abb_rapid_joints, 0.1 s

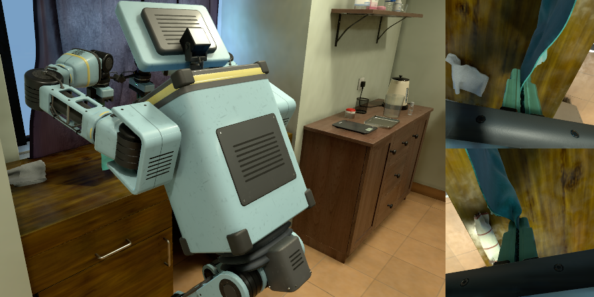R joints 142 23 -99 85 101 -87 -30, 577 -100 1028, 18 -1 -98, 98 0 18, 2. L joints 137 20 -92 82 97 -92 -27, 578 80 1030, 18 0 -98, -98 -1 -18, 2. Torso joints 365. Base. Camera -634 695 1399, 63 -69 -36, -72 -69 4
T_ROB_R: MoveAbsJ [142.1,22.7,-99.1,84.5,101.1,-87.1,-29.6], vmax, fine, tool0;
T_ROB_R: g_MoveTo 1.9;
T_ROB_L: MoveAbsJ [137.2,19.7,-91.6,81.9,96.5,-91.9,-27.2], vmax, fine, tool0;
T_ROB_L: g_MoveTo 1.9;
Set_torso [365.0];
Set_base [0.0,0.0,0.0];

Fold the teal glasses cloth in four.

T_ROB_R: MoveAbsJ [142.2,22.8,-99.0,84.8,101.2,-87.2,-29.5], vmax, fine, tool0;
T_ROB_R: g_MoveTo 0.0;
T_ROB_L: MoveAbsJ [137.3,19.8,-91.5,82.2,96.6,-92.0,-27.2], vmax, fine, tool0;
T_ROB_L: g_MoveTo 0.0;
Set_base [2.2,-1.1,0.0];
